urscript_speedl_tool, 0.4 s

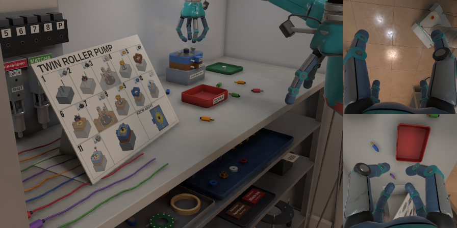R 74 261 1342, 0 100 0, 19 0 -98, 42, tips 0 -32 121, 23 0 120, 0 23 120, -23 0 120. L 274 218 630, 0 100 0, -19 0 98, 126, tips 0 73 123, 73 0 123, 0 -73 123, -73 0 123. Base. Camera 484, 0 37 93, 100 -1 0

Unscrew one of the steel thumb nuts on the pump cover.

speedl(in_tool([0.022, -0.232, -0.001, 0.01, 0.00, -0.02]), a=5) # right
rq_move(134) # right
set_thumb([0.000, 0.000, 0.000]) # right
set_index([0.010, 0.000, 0.001]) # right
set_middle([0.000, 0.010, 0.001]) # right
set_ring([-0.010, 0.000, 0.001]) # right
speedl(in_tool([0.000, 0.000, 0.000, 0.00, 0.00, 0.00]), a=5) # left
rq_move(0) # left
set_thumb([0.000, 0.000, 0.000]) # left
set_index([0.000, 0.000, 0.000]) # left
set_middle([0.000, 0.000, 0.000]) # left
set_ring([0.000, 0.000, 0.000]) # left
set_base([0.000, 0.000, 0.002])
